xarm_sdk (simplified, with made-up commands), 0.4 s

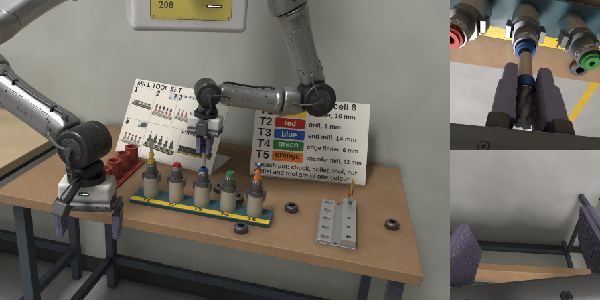R 481 -270 240, 1 0 -100, -25 -97 0, 94. L 26 65 202, 0 0 -100, 50 86 0, 17. Base. Camera 1295 -259 736, -89 27 -38, 27 96 6
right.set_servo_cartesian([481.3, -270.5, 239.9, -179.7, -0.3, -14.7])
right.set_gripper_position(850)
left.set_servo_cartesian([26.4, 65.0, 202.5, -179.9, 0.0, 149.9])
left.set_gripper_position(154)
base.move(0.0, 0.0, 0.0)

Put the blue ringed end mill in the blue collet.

right.set_servo_cartesian([481.4, -270.2, 240.0, -179.7, -0.3, -14.7])
left.set_servo_cartesian([26.6, 64.9, 195.3, -179.9, 0.1, 149.9])
left.set_gripper_position(81)
base.move(-0.1, -0.1, 0.0)
